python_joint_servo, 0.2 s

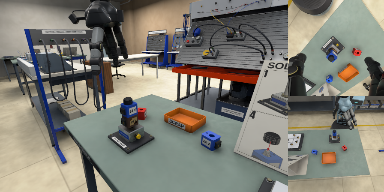R joints 2 17 8 107 -3 56 -53, 653 48 1073, 0 0 -100, 49 87 0, 152, tips 0 -90 176, 30 124 157, 0 88 178, -30 124 157. Torso joints 471. Camera 574 -483 1135, 34 88 -33, 93 -37 -4
arm.servo_j([0.028, 0.305, 0.132, 1.870, -0.050, 0.969, -0.930])
arm.gripper.move(0.152)
arm.move_thumb(0.000, -0.090, 0.176)
arm.move_index(0.030, 0.124, 0.157)
arm.move_middle(0.000, 0.088, 0.178)
arm.move_ring(-0.030, 0.124, 0.157)
torso.move(0.471)

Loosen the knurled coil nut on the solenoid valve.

arm.servo_j([0.007, 0.314, 0.099, 1.866, -0.039, 0.962, -0.770])
arm.gripper.move(0.137)
arm.move_thumb(0.000, -0.080, 0.176)
arm.move_middle(0.000, 0.078, 0.178)
